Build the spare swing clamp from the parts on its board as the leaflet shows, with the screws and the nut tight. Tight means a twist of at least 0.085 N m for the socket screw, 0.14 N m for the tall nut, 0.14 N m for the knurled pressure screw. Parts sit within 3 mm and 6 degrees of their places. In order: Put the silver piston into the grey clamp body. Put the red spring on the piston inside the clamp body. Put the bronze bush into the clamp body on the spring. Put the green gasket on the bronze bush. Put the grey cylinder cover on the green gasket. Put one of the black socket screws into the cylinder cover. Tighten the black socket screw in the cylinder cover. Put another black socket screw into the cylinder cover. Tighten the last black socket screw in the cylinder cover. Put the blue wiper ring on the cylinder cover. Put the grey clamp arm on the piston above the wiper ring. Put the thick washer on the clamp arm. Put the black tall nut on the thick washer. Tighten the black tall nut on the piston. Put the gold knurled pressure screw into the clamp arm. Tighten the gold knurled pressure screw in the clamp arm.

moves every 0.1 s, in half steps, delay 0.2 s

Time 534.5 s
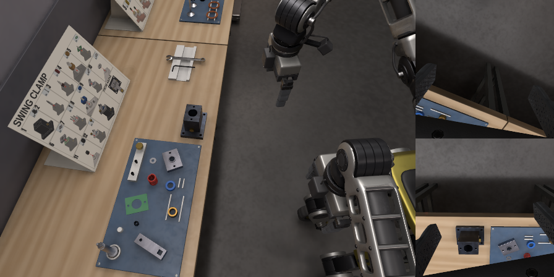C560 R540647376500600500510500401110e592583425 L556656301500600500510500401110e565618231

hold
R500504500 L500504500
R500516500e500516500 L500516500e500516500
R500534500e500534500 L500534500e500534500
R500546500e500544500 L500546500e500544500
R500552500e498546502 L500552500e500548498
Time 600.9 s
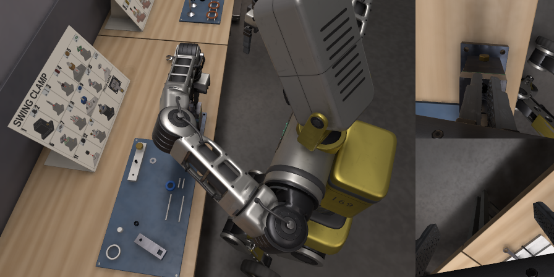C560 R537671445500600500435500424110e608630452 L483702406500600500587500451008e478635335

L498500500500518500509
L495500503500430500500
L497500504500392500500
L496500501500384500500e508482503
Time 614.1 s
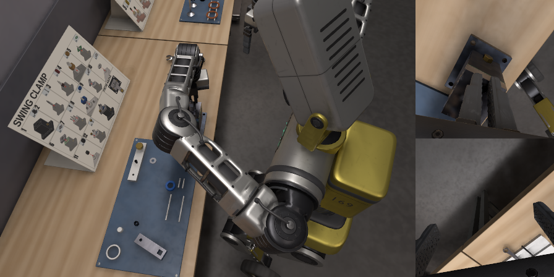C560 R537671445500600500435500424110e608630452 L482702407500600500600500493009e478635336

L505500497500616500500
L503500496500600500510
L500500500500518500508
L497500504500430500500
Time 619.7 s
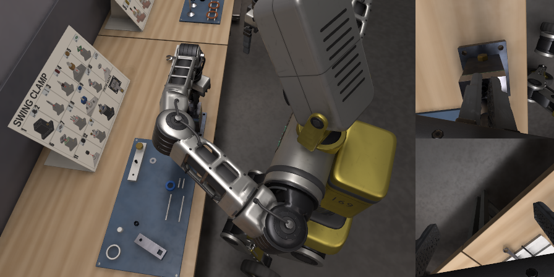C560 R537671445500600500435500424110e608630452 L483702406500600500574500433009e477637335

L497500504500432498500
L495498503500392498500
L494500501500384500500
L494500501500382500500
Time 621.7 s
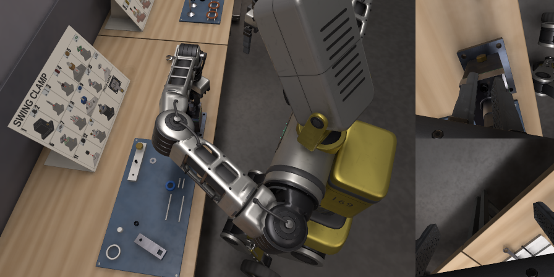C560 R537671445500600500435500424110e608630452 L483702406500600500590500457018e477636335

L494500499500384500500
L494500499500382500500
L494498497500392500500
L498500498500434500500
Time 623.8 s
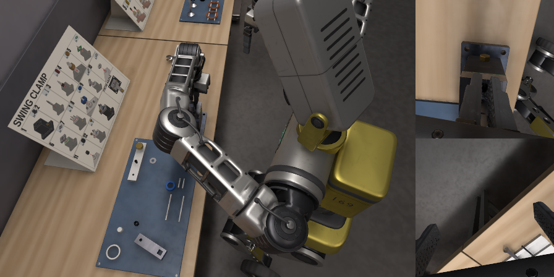C560 R537671445500600500435500424110e608630452 L483702406500600500590500456009e477636335

L500502500500526500500
L500502500500508500500
L500502500500500500510
hold
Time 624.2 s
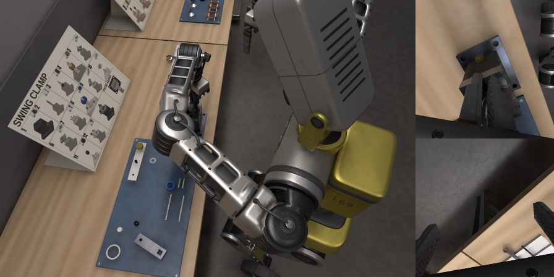C560 R537671445500600500435500424110e608630452 L483702406500600500568500426008e477636335

hold
hold
hold
hold
L500482500
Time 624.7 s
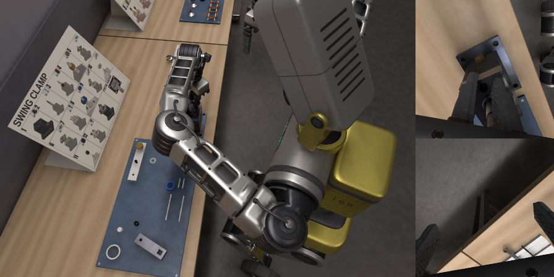C560 R537671445500600500435500424110e608630452 L483702406500600500568500427018e477637335

L500462500
L500446500
L500440500
L500444500
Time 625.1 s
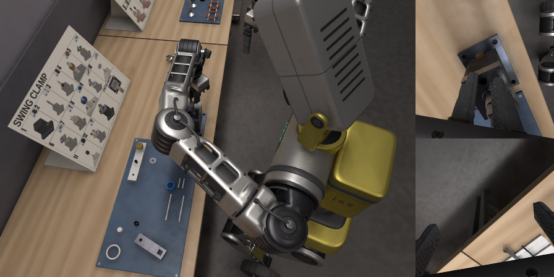C560 R537671445500600500435500424110e608630452 L483695406500600500568500427018e477633334

L498458500
L500478500
hold
L500500500
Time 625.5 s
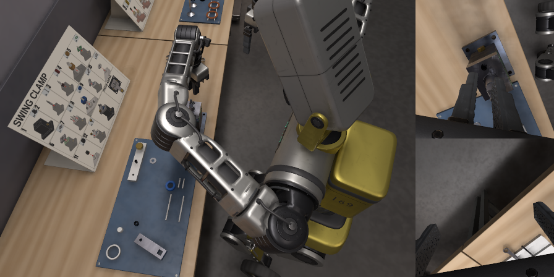C560 R537671445500600500435500424110e608630452 L483686406500600500568500427018e478629334

hold
L497498495
L475490476500490500500
L452484455500478500500
L434504436500470500500
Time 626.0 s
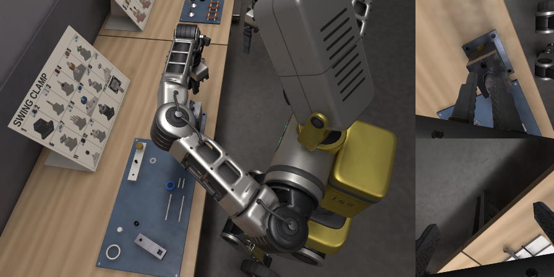C560 R537671445500600500435500424110e608630452 L481685404500600500570500429018e477628332

L426528427500466500503
L422542426500464500500
L424546426500464500500
L426548425500464500500e469512435
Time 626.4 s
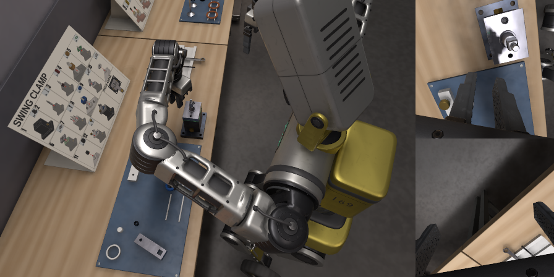C560 R537671445500600500435500424110e608630452 L465689389500600500586500449021e466628317

L424548426500464500500
L424546426500466500500
L424548426498466500500
L424546426498466500500
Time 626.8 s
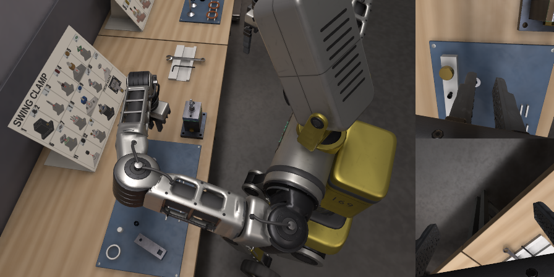C560 R537671445500600500435500424110e608630452 L449700372500600501596500474021e460632302

L429546431500466500503
L451548450500472500500
L473546474500478500500
L489528490
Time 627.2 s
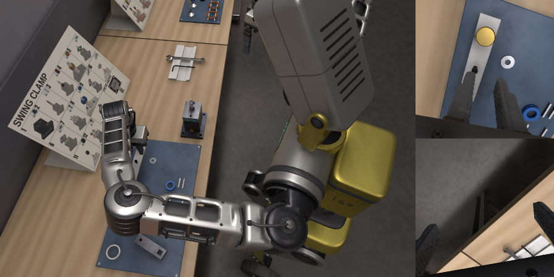C560 R537671444500600500435500424110e608630452 L434710358500600500600500498024e458638292

hold
hold
hold
hold
hold
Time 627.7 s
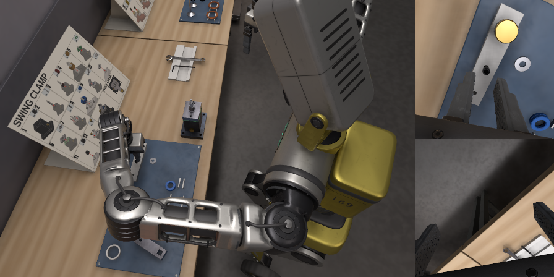C560 R537671445500600500435500424110e608630452 L433714357500600500600500503024e457640291

L500516500500498500500
L500530498
L500532498
L500522498
L500512500
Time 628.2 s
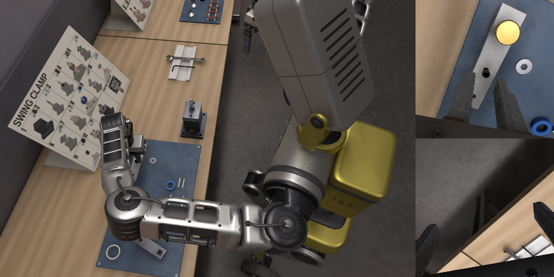C560 R537671445500600500435500424110e608630452 L433718356500600500600500504024e457642292

hold
hold
L500500500500500500476
hold
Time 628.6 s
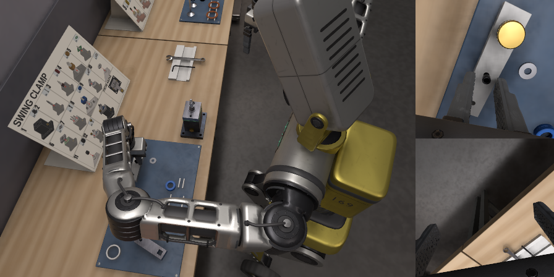C560 R537671445500600500435500424110e608630452 L433720356500600500600500504024e457643292

hold
hold
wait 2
L504466501
L509432505500496500500e505456493
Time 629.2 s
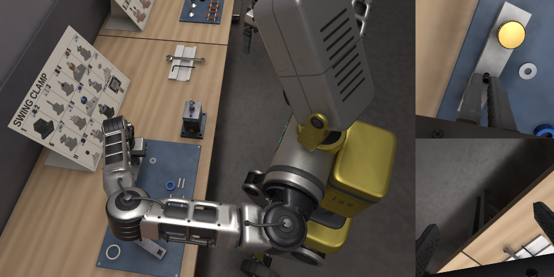C560 R537671445500600500435500424110e608630452 L433720356500600500600500504009e457643292

L527414520500484500500
L549414535500474500500
L562418543500470500500
L568424548500468500500
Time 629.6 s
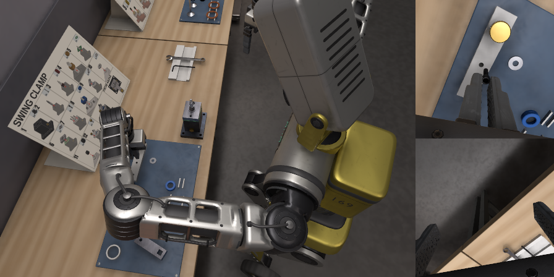C560 R537671445500600500435500424110e608630452 L437706359500600500599500512009e459633293

L573438553498466500500
L583454558498466498500
L588474563500466498500
L590490563500468500500
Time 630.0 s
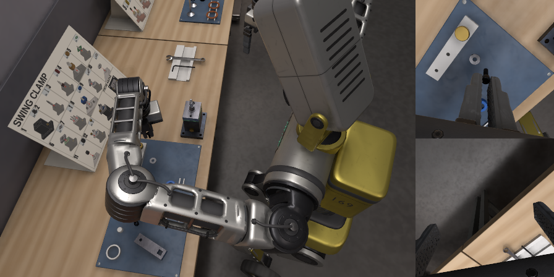C560 R537671445500600500435500424110e608630452 L453690371500600500593500536009e463624301

L590498565500468500500
L586502563502470500500e533484565
L568512548502474500500
L542520528500478498500
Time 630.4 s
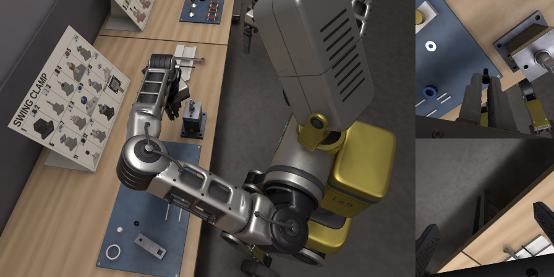C560 R537671445500600500435500424110e608630452 L473688385500600499581500558009e469621316

L518516513500488498500
L505504505
hold
L500500500
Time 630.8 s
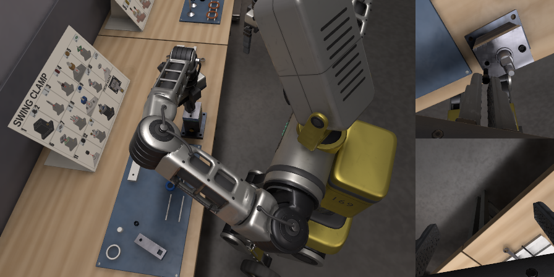C560 R537671445500600500435500424110e608630452 L481691391500600500573500568009e471621321

L498504500
L498516500
L500528500
L500528500
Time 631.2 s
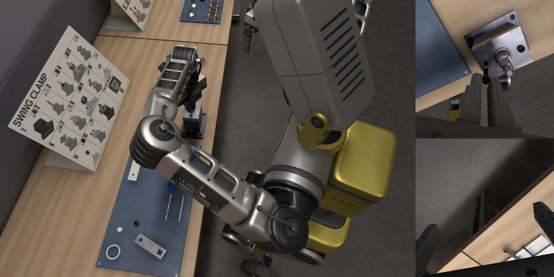C560 R537671445500600500435500424110e608630452 L481692391500600500573500568009e471622321

L500520500
L500510500
L500504500
hold
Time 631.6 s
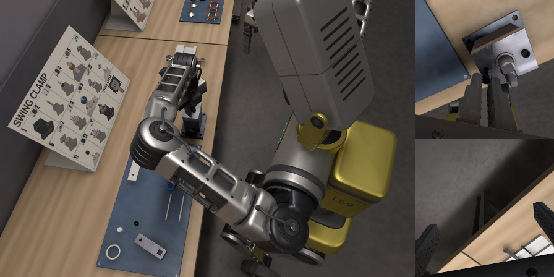C560 R537671445500600500435500424110e608630452 L481697391500600500574500568009e471624322

hold
L500510500
L500520500
L500522500
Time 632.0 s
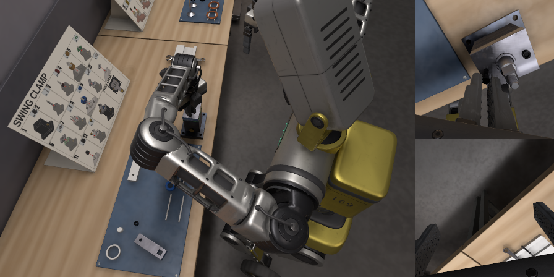C560 R537671445500600500435500424110e608630452 L481698391500600500573500568009e471625322

L500516500
L502508500
L500502500
hold
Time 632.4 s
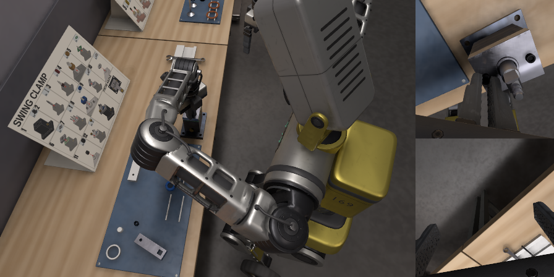C560 R537671445500600500435500424110e608630452 L481701391500600500573500568009e470626322

hold
L498502500500548500500
L496502497500598500500
L494502499500616500500
L494502499500618500500
L494502501500618500500
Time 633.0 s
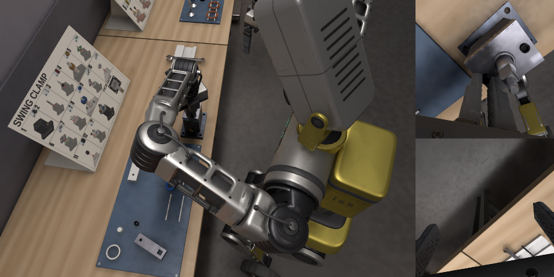C560 R537671445500600500435500424110e608630452 L481701390500600500596500527009e469629321

L493502503500616500500
L493502503502616500500e496512499
L495502503500600500510
L498502502500518500508
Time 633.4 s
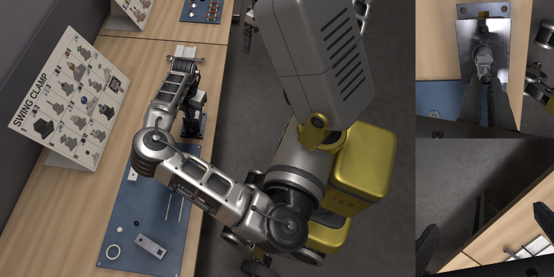C560 R537671445500600500435500424110e608630452 L480701391500600500581500442009e467633321

L502500498500430500500
L503498496500390500500
L504500499500384500500
L506502499500384500500
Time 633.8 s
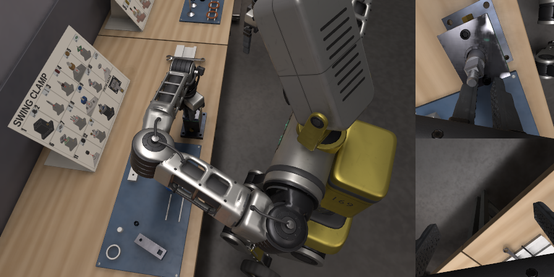C560 R537671445500600500435500424110e608630452 L479701391500600500585500447017e468632321

L506500501500384500500e510476503
L504498501500384500500
L504498503500400500483
L502500500500482500500
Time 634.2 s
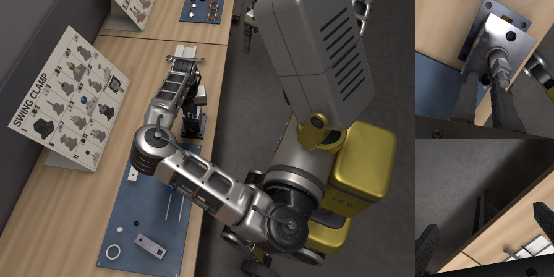C560 R537671445500600500435500424110e608630452 L480702391500600500594500533017e469628322

L496500499500570500500
L494502499500608500500
L494502499500616500500
L494500501500616500500
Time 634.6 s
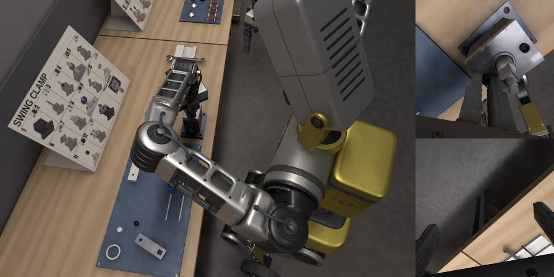C560 R537671445500600500435500424110e608630452 L481701390500600500596500526008e469630321

L493500503502616500500
L493500503502616500500e496510497
L495500503500600500510
L498500502500518500509
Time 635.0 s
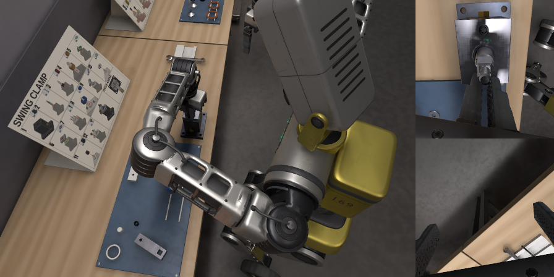C560 R537671445500600500435500424110e608630452 L480702391500600500581500442008e467633321

L502502498500430500500
L505500497500390500500
L504500499500384500500
L504500499500384500500
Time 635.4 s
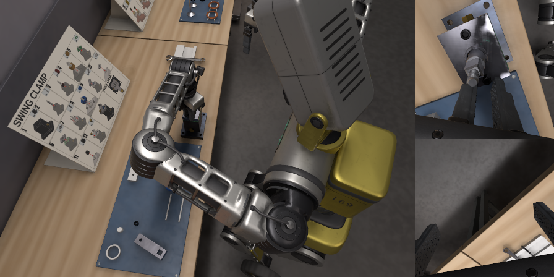C560 R537671445500600500435500424110e608630452 L479702391500600500585500448017e468632321

L506500499500384500500e509476505
L506500501500384500500
L504500503500400500483
L500500500500482500500
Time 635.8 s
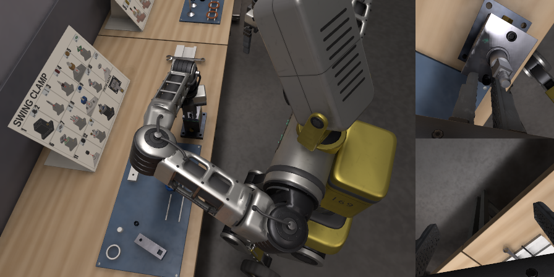C560 R537671445500600500435500424110e608630452 L480702390500600500594500533017e469628322

L496500499500570500500
L494498499500608500500
L494500499500616500500
L494500501500618500500
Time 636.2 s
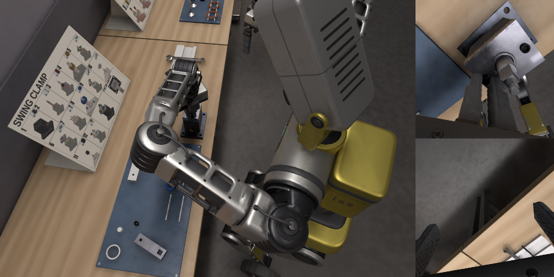C560 R537671445500600500435500424110e608630452 L481702390500600500596500527009e469630321

L493500503500616500500
L493500503502616500500
L495498503502600500510e498506500
L498498502500518500508
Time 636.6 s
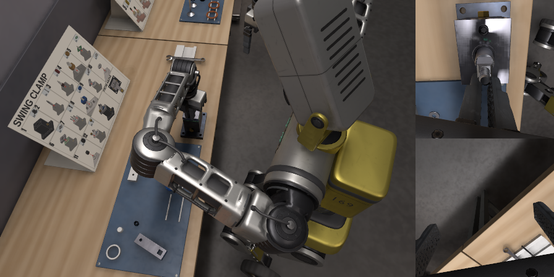C560 R537671445500600500435500424110e608630452 L480702391500600500581499442009e467634321

L502500498500430500500
L505500497500390500500
L505500497500384500500
L506502499500384500500
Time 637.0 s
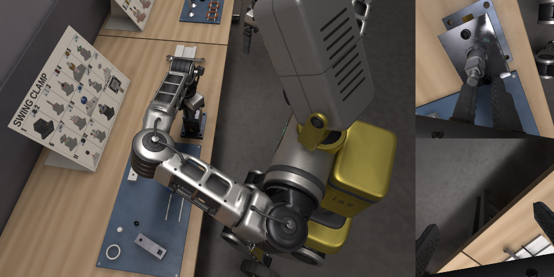C560 R537671445500600500435500424110e608630452 L479702391500600500585500447017e468632321

L506500501500384500500e509478505
L504500501500384500500
L504500503500398500483
L502500500500482500500
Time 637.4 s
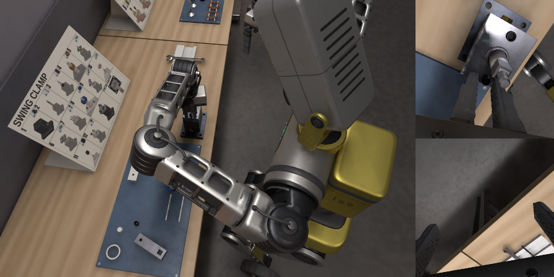C560 R537671445500600500435500424110e608630452 L480702391500600500595500533017e469628322

L496500499500570500500
L494500499500610500500
L494500499500616500500
L494500501500616500500
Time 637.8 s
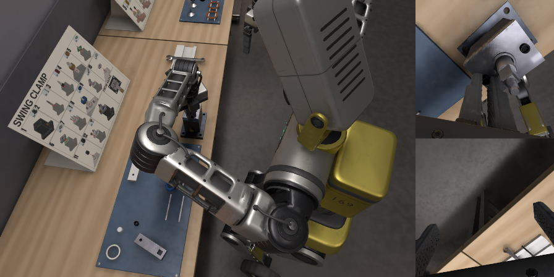C560 R537671445500600500435500424110e608630452 L481702391500600500596500527009e468630321

L494500501500616500500
L493500503500616500500e498510500
L495500503500600500510
L498500502502518500509
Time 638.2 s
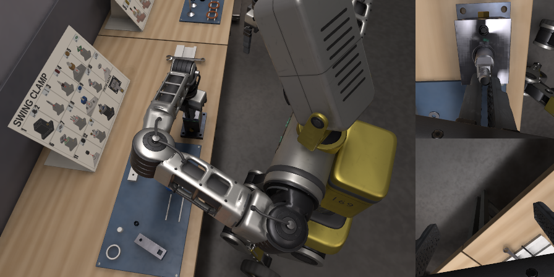C560 R537671445500600500435500424110e608630452 L480702391500600500581500442009e467634321

L502500498500430500500
L505500497500390500500
L506500499500384500500
L504500499500384500500
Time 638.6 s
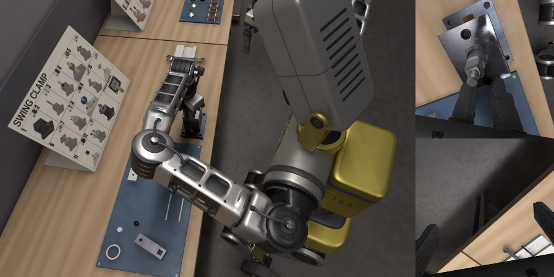C560 R537671445500600500435500424110e608630452 L479702391500600500585500447018e468633321

L504500499500384500500e510474503
L506500501500384500500
L506500503500400500483
L500500500500482500500
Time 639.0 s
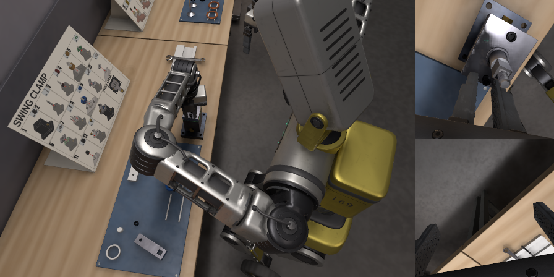C560 R537671445500600500435500424110e608630452 L480702390500600500595500533018e469628322

L496500499500570500500
L494500499500608500500
L494500499500616500500
L494500501500616500500
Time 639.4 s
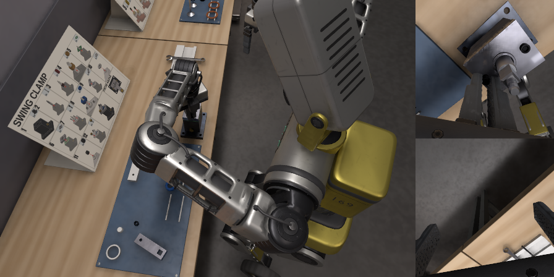C560 R537671445500600500435500424110e608630452 L481702391500600500596500526009e469630321

L494500501500616500500
L493500503500616500500
L495500503500600500510
L498500502500518500509
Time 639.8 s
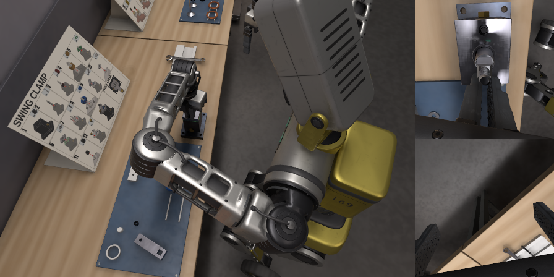C560 R537671445500600500435500424110e608630452 L480702391500600500581500442009e467634321

L500500498500430500500e504484501
L505500497500390500500
L506498499500384500500
L506500499500384500500
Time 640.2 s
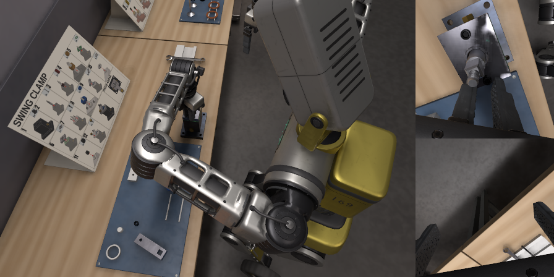C560 R537671445500600500435500424110e608630452 L479702391500600500585500447018e468632321

L506500499500384500500
L506500501500384500500
L504500503500392500500
L502500502500432500500e507486505
